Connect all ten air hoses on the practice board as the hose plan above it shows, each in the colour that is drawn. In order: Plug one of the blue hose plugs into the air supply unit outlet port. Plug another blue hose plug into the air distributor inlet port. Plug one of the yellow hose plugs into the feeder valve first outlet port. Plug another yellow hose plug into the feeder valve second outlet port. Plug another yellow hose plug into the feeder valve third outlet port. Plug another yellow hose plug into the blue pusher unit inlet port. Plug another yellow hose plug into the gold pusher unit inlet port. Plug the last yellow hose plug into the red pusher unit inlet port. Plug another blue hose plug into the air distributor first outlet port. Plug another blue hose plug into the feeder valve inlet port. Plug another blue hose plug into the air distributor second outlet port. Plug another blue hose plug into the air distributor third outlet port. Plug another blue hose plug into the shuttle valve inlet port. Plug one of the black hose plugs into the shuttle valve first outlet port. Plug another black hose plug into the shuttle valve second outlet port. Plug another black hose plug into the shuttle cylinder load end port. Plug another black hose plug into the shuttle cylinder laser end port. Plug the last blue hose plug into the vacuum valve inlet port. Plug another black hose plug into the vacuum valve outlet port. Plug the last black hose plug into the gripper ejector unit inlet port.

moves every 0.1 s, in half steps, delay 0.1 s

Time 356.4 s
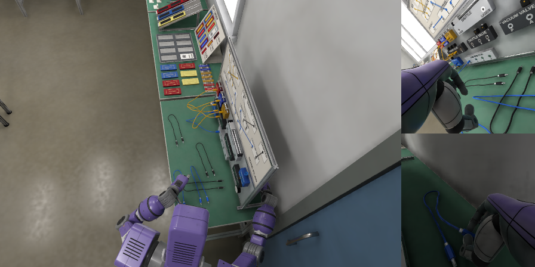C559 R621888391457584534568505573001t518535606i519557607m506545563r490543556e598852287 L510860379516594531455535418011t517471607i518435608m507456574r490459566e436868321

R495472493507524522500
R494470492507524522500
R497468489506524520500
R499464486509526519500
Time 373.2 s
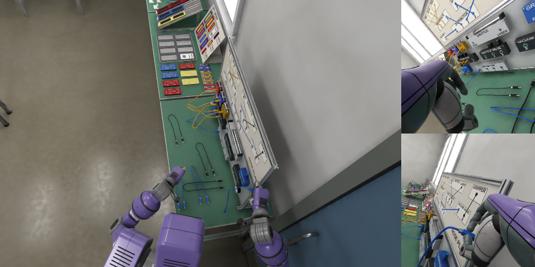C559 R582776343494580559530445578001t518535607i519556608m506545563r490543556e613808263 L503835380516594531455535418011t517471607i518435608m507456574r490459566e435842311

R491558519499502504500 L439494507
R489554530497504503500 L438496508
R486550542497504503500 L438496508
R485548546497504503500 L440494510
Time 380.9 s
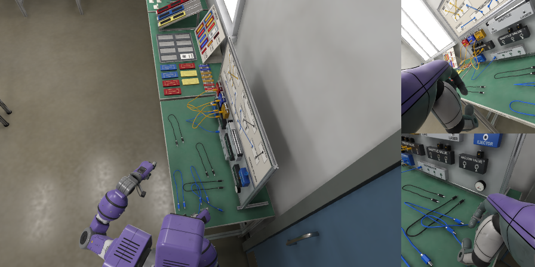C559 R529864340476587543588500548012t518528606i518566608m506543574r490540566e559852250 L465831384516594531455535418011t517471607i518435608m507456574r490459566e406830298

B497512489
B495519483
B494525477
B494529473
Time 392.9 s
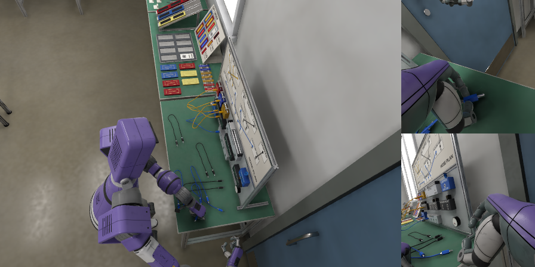C559 R570865305474550582572453551012t518528606i518566608m506543574r490540566e507814259 L531895341499600491407503537001t518466606i519443607m507456565r490458558e454851406

L500488500t501490495i501510495
L501484499m500499499r500499499
L501482499t501489495i502510495r500499498
L501482499m500499499
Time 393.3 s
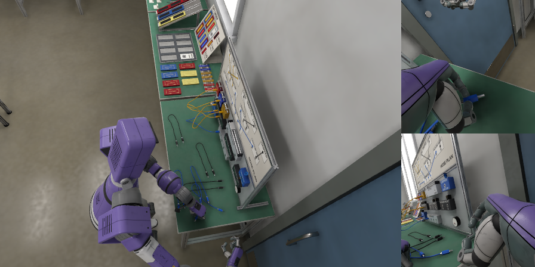C559 R570865305474550582572453551012t518528606i518566608m506543574r490540566e507814259 L531892341499600491407503537001t518465606i519444608m507455564r490457557e454851406

L501482499i502511494m500500499
L501486499
L500494500
hold
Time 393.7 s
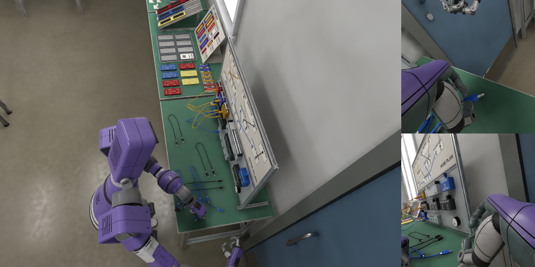C559 R570865305474550582572453551012t518528606i518566608m506543574r490540566e507814259 L531889340499600491407503537000t518465606i519444608m507455563r490457556e455851406

hold
L498486511497494500500
L497468524494488500500
L490452540493480502500e484500523
L485442552492474503500
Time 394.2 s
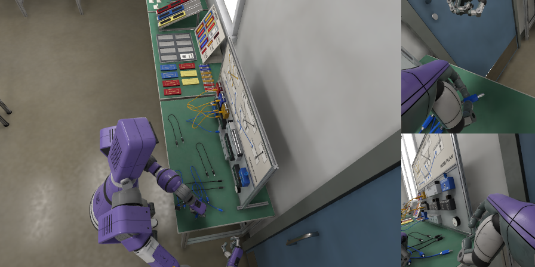C559 R570865305474550582572453551012t518528606i518566608m506543574r490540566e507814259 L530884344500599488405504531000t518465606i519444608m507455563r490457556e452851409

L485444557492472503500
L487454559493472502500
L490470564494468500500
L493484570496466499500
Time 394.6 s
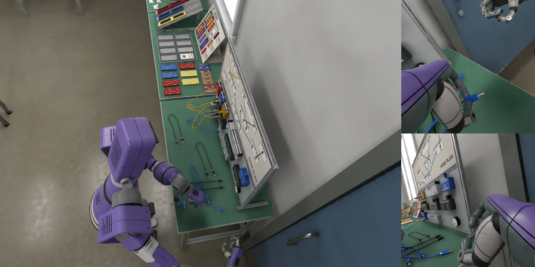C559 R570865305474550582572453551012t518528606i518566608m506543574r490540566e507814259 L527874354502598482401504513000t518465606i519444608m507455563r490457556e447851412

L497492568499468499500
L499494567499468499500
L499492567499466499500
L499492567499466499500t501491496
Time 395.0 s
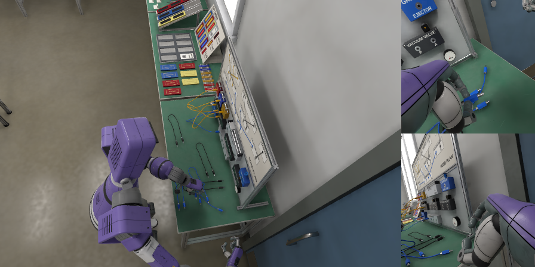C559 R570865305474550582572453551012t518528606i518566608m506543574r490540566e507814259 L527871369507598480401505488000t518465606i519444608m507455563r490457556e440851415

L497492568499466499500t501492496i502509494
L496492572499466499500t501493497i502508495
L496492570499468499500t500494497i501507495e481498509
L494492568499466499500
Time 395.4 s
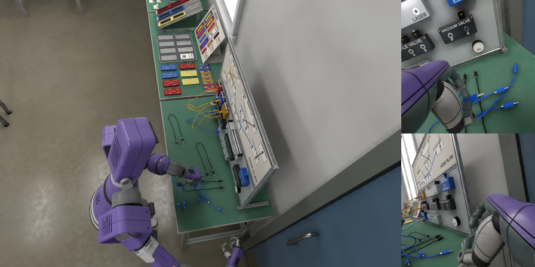C559 R570865305474550582572453551012t518528606i518566608m506543574r490540566e507814259 L526869386514597481409505460000t518465606i519444608m507455563r490457556e433851417

L496494567499466499500t501493497i501508495
L500498568499466499500
L506504568499468499500t501492496i502509494
L509506568499468499500e500500500
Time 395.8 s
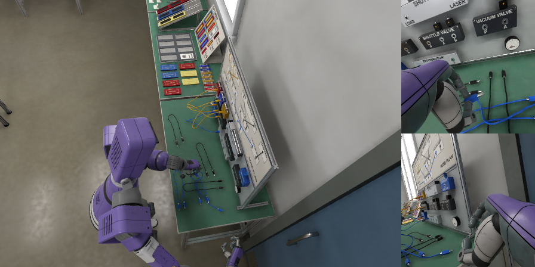C559 R570865305474550582572453551012t518528606i518566608m506543574r490540566e507814259 L526868400519597483420505440001t518465606i519444608m507455563r490457556e430851417

L510508569500466497500
L511510567500466497500
L513510566500466497500t501491496
L515508563500468497500t501490495i502510493
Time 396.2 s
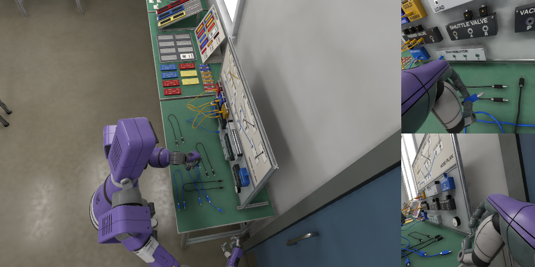C559 R570865305474550582572453551012t518528606i518566608m506543574r490540566e507814259 L528870415524596487438506422001t518465606i519444608m507455563r490457556e431851416

L516508566500466497500i502511493e523500499
L514510565499466499500
L514508565499468499500t501491496i501509494
L514508565500466497500i497509493
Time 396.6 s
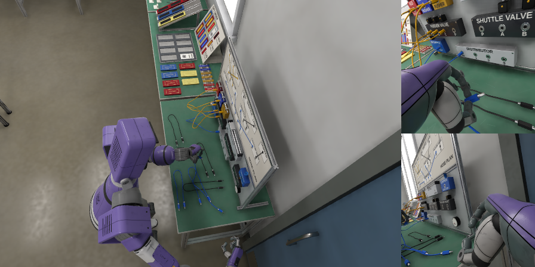C559 R570865305474550582572453551012t518528606i518566608m506543574r490540566e507814259 L531871429528596493459505409000t518465607i524445608m507455563r490457556e435851415

L517508562500466497500t502489495i497510493
L522512561500468497500
L535516562500468497500e554492506
L548518563501466499500t502489494i496510493e565484527
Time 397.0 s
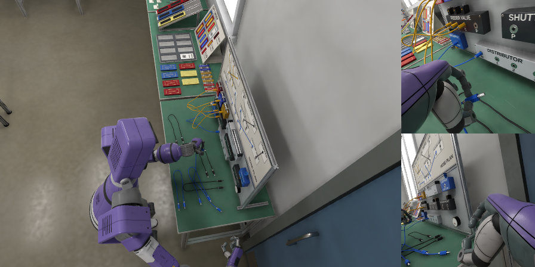C559 R570865305474550582572453551012t518528606i518566608m506543574r490540566e507814259 L536874445531595500487505401000t517465607i526446607m507455563r490457556e447851414

L554522563501466499500
L555526559500468497500
L563522547500470497500e584468509
L567518534499476499500e584458520
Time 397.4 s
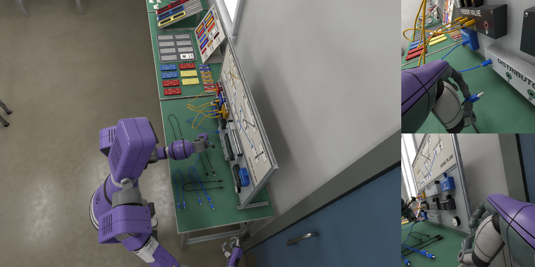C559 R570865305474550582572453551012t518528606i518566608m506543574r490540566e507814259 L548880459531595508512504401000t518465607i520445608m507455563r490457556e464845417

L555510523499482499500
L536506511499490499500
L517504502500496500500
hold
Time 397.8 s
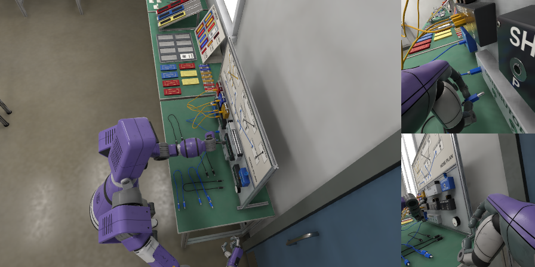C559 R570865305474550582572453552012t518528606i518566608m506543574r490540566e507814259 L558882463531595511523503403000t518465607i520445608m507455563r490457556e474840419

hold
hold
L503500500
L507502501
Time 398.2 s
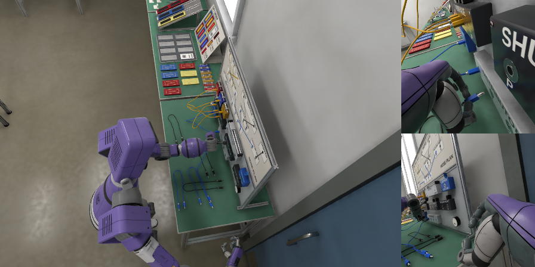C559 R570865305474550582572453551012t518528606i518566608m506543574r490540566e507814259 L559882464531595511523504403000t518465607i520445608m507455563r490457556e475839418

L510504501t503489494i501510493
L507504501
L508504500e505494507
L507504498
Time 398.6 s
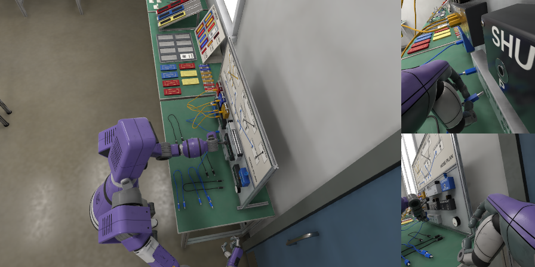C559 R570865305474550582572453551012t518528606i518566608m506543574r490540566e507814259 L561883464531595511523504403000t519465607i519445608m507455563r490457556e477838419

hold
hold
hold
hold
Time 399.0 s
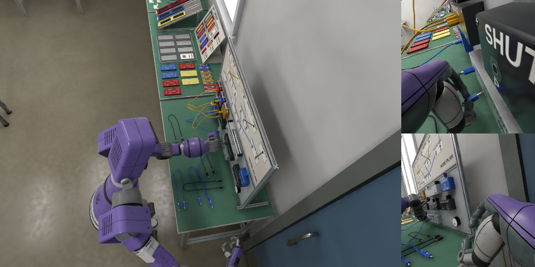C559 R570865305474550582572453551012t518528606i518566608m506543574r490540566e507814259 L561883464531595511523504403000t519465606i519445608m507455563r490457556e478837419

hold
L501500501500504500500
L501500501500510500500
L499500501500512500500
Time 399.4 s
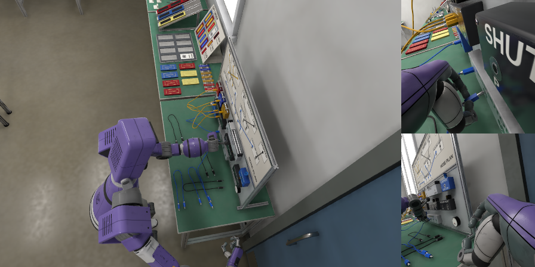C559 R570865305474550582572453551012t518528606i518566608m506543574r490540566e507814259 L561883464531595510520504402000t519465606i519445608m507455563r490457556e477838420

L499500501500510500500
L500500500499506499500
hold
hold
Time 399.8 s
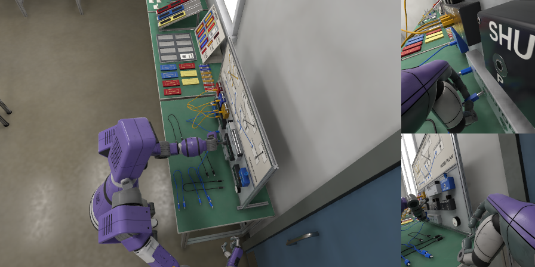C559 R570865305474550582572453551012t518528606i518566608m506543574r490540566e507814259 L561883464532594508515503401000t519465606i519445608m507455563r490457556e475839421

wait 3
L503500500
L506500500
L507498501
hold
Lt500490495i502510494
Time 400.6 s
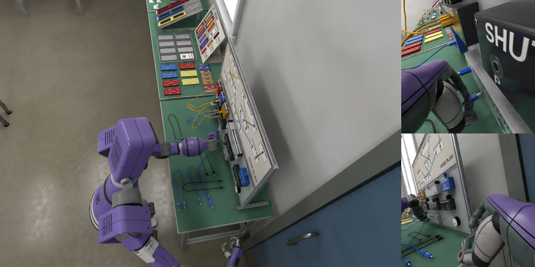C559 R570865305474550582572453551012t518528606i518566608m506543574r490540566e507814259 L562883464532594508515503401000t519465606i519445608m507455563r490457556e476838421

L501500501
hold
hold
hold
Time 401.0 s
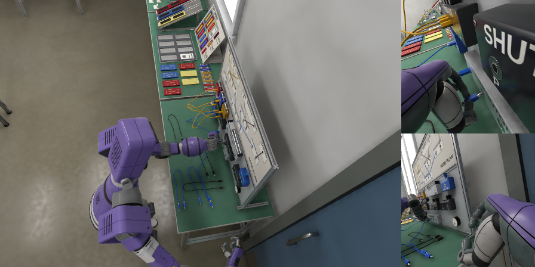C559 R570865305474550582572453551012t518528606i518566608m506543574r490540566e507814259 L562883464532594508515503401000t519465606i519445608m507455563r490457556e476838421

hold
L503496500
L506494500
L506492500
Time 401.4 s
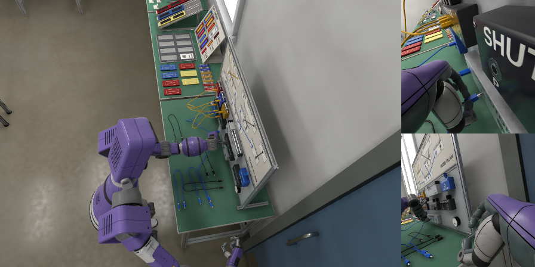C559 R570865305474550582572453551012t518528606i518566608m506543574r490540566e507814259 L562883464532594508515503401000t518465606i519445608m507455563r490457556e476838421

L506494500
hold
hold
hold
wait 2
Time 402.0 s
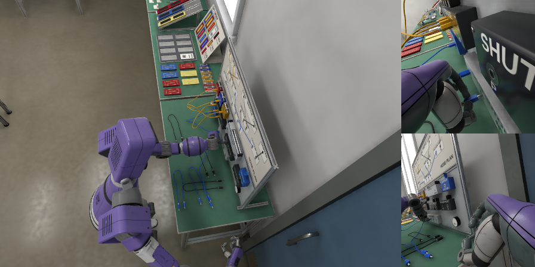C559 R570865305474550582572453551012t518528606i518566608m506543574r490540566e507814259 L563882464532595508515503401000t518465606i519445608m507455563r490457556e477837421

L506496500
L506494500
L506494500
hold
hold
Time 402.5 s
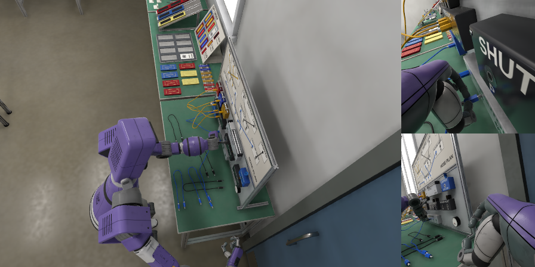C559 R570865305474550582572453551012t518528606i518566608m506543574r490540566e507814259 L563881464532595508515503401000t518465607i519445609m507455563r490457556e477837421

hold
L506498500t503484491i503516488
L508498500t504477485i505521482
L510496501
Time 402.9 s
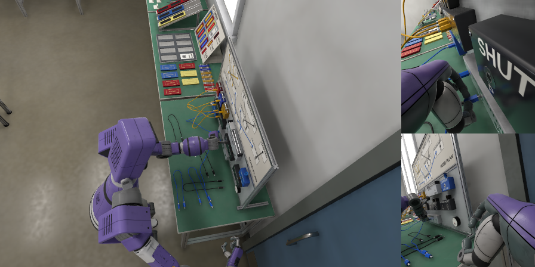C559 R570865305474550582572453551012t518528606i518566608m506543574r490540566e507814259 L563881464532595508515503401000t518465607i519445608m507455563r490457556e477837421

L510498501501500499500t505476485i506522482
L511498502
L514496502
L514496502
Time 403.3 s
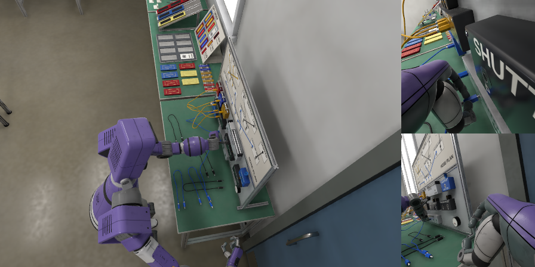C559 R569865305474550582572453551012t518528606i518566608m506543574r490540566e507814259 L564881464532595508515503401000t517465607i519445608m507455563r490457556e478836420

L516496504
L514498502
L514498502
L514498502500502497500
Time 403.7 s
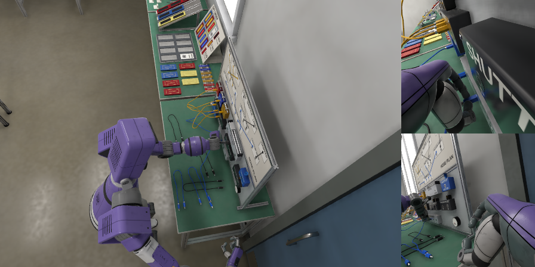C559 R569865305474550582572453551012t518528606i518566608m506543574r490540566e507814259 L565881464532595508515504401000t517465607i519445609m507455563r490457556e480835420

hold
hold
Lt504476483
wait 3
L510498501
L507498501
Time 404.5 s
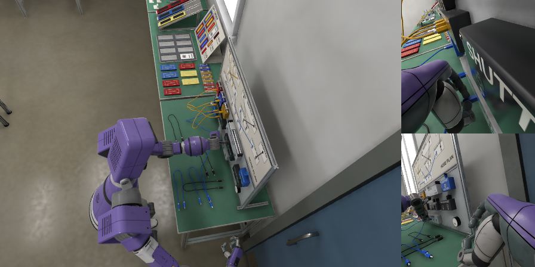C559 R569865305474550582572453551012t518528606i518566608m506543574r490540566e507814259 L565881464532594508515503401000t517464606i518444609m507455563r490457556e479836420

L503498500
L500498500
L496498499
L493498499
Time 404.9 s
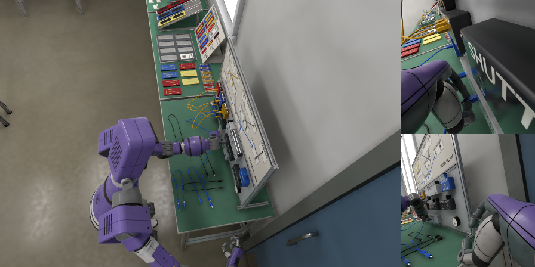C559 R570865305474550582572453551012t518528606i518566608m506543574r490540566e507814259 L565881464533594508515503401000t517464607i518444609m507455563r490457556e479836420

L493498499
hold
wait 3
L497498500
L499498501t502481488i504518487
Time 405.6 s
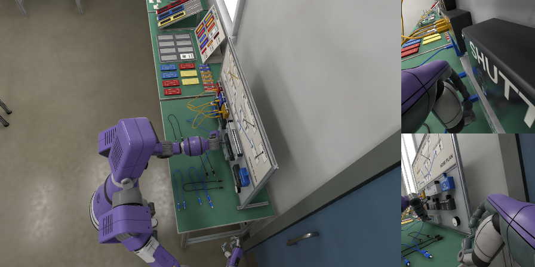C559 R570865305474550582572453551012t518528606i518566608m506543574r490540566e507814259 L565881464533594508515503401000t518464607i518444609m507455563r490457556e478837420

Lt501493496i502507496
Lt500501500i500499500
Lt500502500
Lt500502500i499498500
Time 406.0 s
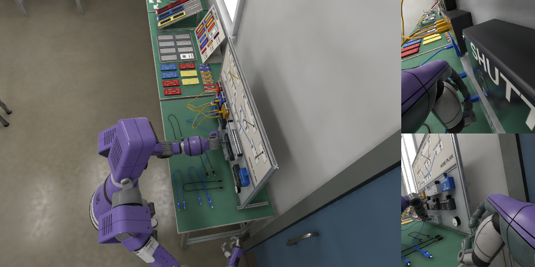C559 R570865305474550582572453551012t518528606i518566608m506543574r490540566e507814259 L565881464533594508515503401001t518465607i519444609m507455563r490457556e478836421

Lt500502500i499497500
Lt500505500i499493499m500501502r500501502
Lt500506501i499493499m500501505r500501505
Lt500503500i500496499m500502507r500501505
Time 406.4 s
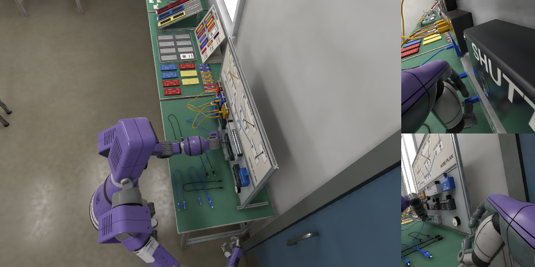C559 R570865305474550582572453551012t518528606i518566608m506543574r490540566e507814259 L565881464533594508515503401009t517471607i518437608m507456565r490458558e478836421

Lt500499499m500501507r500501506
Lm499500506r500501505
Lr500501504
hold
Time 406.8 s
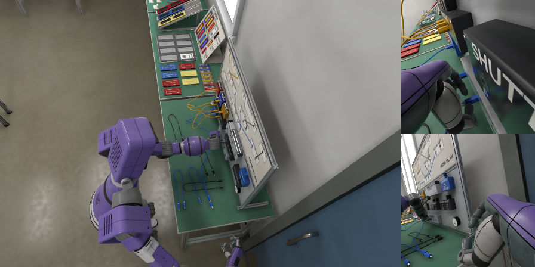C559 R570865305474550582572453551012t518528606i518566608m506543574r490540566e507814259 L565881464533594508515503401009t518470606i518436608m506457573r490459564e478836421

hold
L483494495e479510508
L463486490500504500500
L450472484500512500500
L447460475500520500500
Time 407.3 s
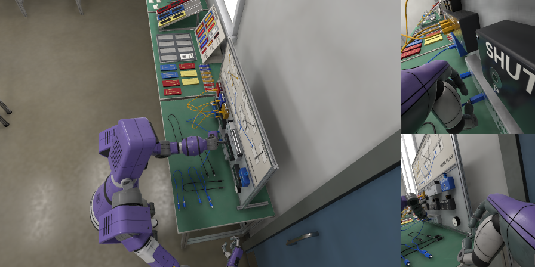C559 R570865305474550582572453551012t518528606i518566608m506543574r490540566e507814259 L561880463533594508513503401009t518470606i518436608m506457574r490460566e474839422

L450460460500524500500t500501500
L459470444500526500500
L466478428499526501500
L471486416499524501500e460514490
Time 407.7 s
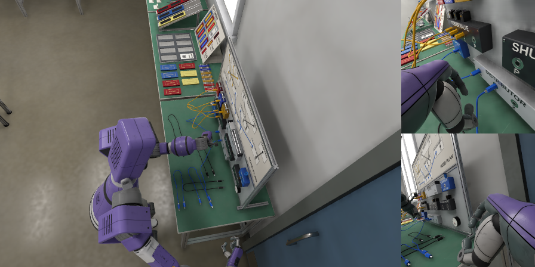C559 R570865305474550582572453551012t518528606i518566608m506543574r490540566e507814259 L550871453534594502494504400009t517471606i518436608m506457574r490460566e457846423

L474490413500522500500
L474490413500522500500i500499499
L475492412499524501500
L479492410499524499500i500499500e477510487
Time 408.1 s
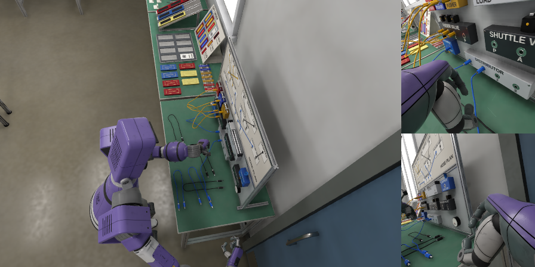C559 R570865305474550582572453551012t518528606i518566608m506543574r490540566e507814259 L544869436534594497479504402010t517471606i518435608m506457574r490460566e451848420

L489498408499526499500
L498506411499528501500t500501500
L505512412499530501500
L508518415499532501500
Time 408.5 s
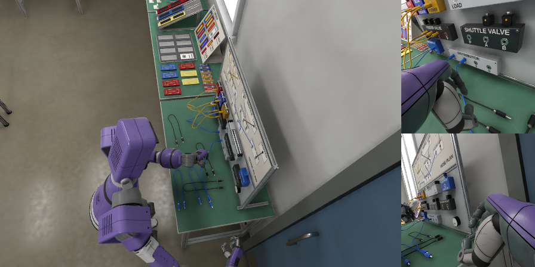C559 R570865305474550582572453551012t518528606i518566608m506543574r490540566e507814259 L542869413532594489458504409011t517471606i518435608m506457574r490460566e447851415

L512518416499532499500e502500491
L513516417499532499500
L513518417499532501500
L512520413499532501500
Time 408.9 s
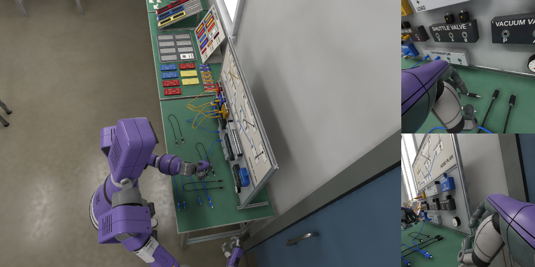C559 R570865305474550582572453551012t518528606i518566608m506543574r490540566e507814259 L544872395529594481438503422011t517472606i518435608m506457574r490460566e448851412

L513518412499532499500e518500489
L512518410499532499500t500501500e531492507
L513524417500530500500
L515534424499526501500e533490503
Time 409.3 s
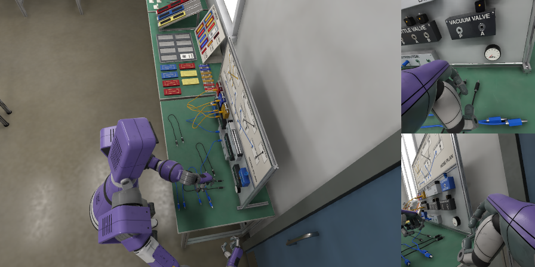C559 R570865305474550582572453551012t518528606i518566608m506543574r490540566e507814259 L547877375523594475421503439012t518472606i518435608m506457574r490460566e454850411

L516550436497522500500e533490506
L516558450499518499500i500499500
L514550467500512500500
L512530481500506500500
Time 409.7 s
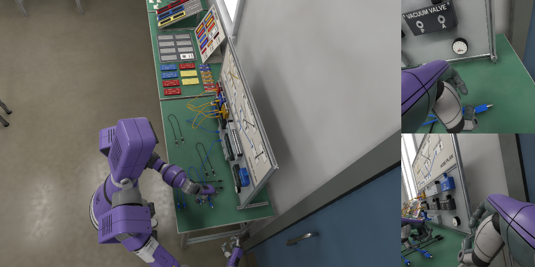C559 R570865305473550582572453552012t518528606i518566608m506543574r490540566e507814259 L550888362518594471412503452012t518472606i518434608m506457574r490460566e459849409

L507516490
hold
hold
hold
